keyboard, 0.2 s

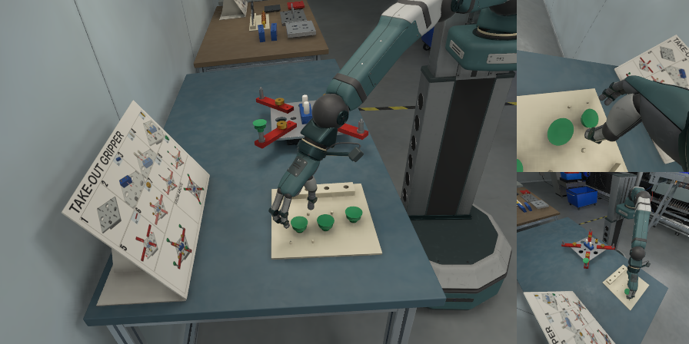R 26 579 611, 0 100 0, -82 0 -57, 63, tips 15 8 124, 24 86 125, 6 86 125. Base. Camera 642, -7 59 80, 99 11 0

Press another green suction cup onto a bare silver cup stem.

> d2 f15 q1 x12 thumb 0 4 0 index 0 -3 0 middle 0 -3 0
